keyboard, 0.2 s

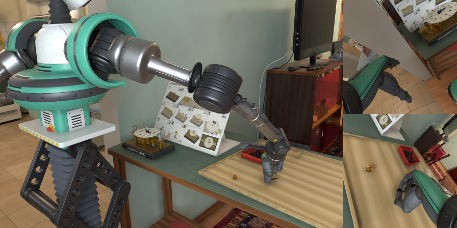R 311 558 974, 0 100 1, 18 -1 98, 3, tips 18 33 106, 19 58 108, 6 44 72, -10 40 64, -21 39 57. L -454 449 1377, 0 100 0, -68 0 -73, 96, tips 15 12 123, 21 -106 124, 4 -106 125, -13 -107 122, -28 -104 102. Base. Camera 1390, -1 29 96, 100 5 0

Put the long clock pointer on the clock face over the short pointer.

R> d1 r10 s1 x3 thumb -1 2 0 index 0 -2 0 middle 0 0 -2 ring 0 0 -2 little 0 0 -2
